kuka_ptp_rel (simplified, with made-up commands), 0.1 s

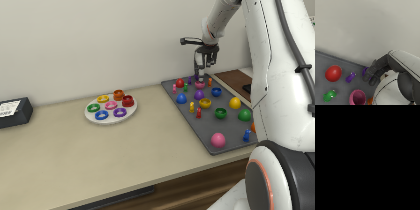R joints 39 47 74 -8 26 -4, 690 -483 78, 0 0 -100, 76 -64 0, 59, tips 21 27 176, 34 107 178, 9 106 178, -14 57 94, -30 56 84. Torso joints 494. Base. Camera 42 215 521, 70 -47 -55, -59 -81 -6

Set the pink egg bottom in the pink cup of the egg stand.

PTP_REL {A1 0.17, A2 0.20, A3 0.79, A4 0.50, A5 -1.15, A6 -0.02}
GRIP(58.9)
